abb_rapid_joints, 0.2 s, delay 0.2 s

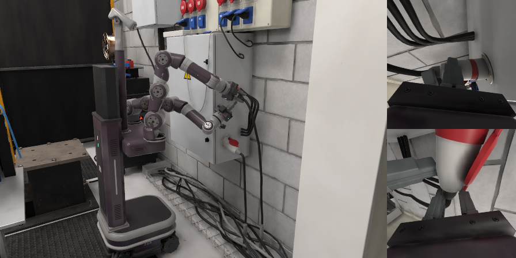R joints 34 10 -13 124 -89 -29 158, 554 -371 993, 88 -2 -47, 47 7 88, 32. L joints -62 73 0 47 46 -88 -77, 547 -315 960, 83 0 55, -26 89 38, 0. Torso joints 476. Camera -475 -1574 1271, 49 83 -28, 86 -51 -2
T_ROB_R: MoveAbsJ [33.9,9.6,-12.9,123.5,-88.7,-28.8,158.0], vmax, fine, tool0;
T_ROB_R: g_MoveTo 32.0;
T_ROB_L: MoveAbsJ [-62.0,73.5,0.1,46.7,46.0,-88.4,-76.8], vmax, fine, tool0;
T_ROB_L: g_MoveTo 0.0;
Set_torso [475.9];

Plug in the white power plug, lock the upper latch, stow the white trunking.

T_ROB_R: MoveAbsJ [34.3,5.9,-13.7,125.8,-88.5,-29.3,155.8], vmax, fine, tool0;
T_ROB_R: g_MoveTo 21.4;
T_ROB_L: MoveAbsJ [-61.8,71.2,0.4,48.0,45.0,-88.4,-77.0], vmax, fine, tool0;
T_ROB_L: g_MoveTo 0.1;
Set_torso [478.6];
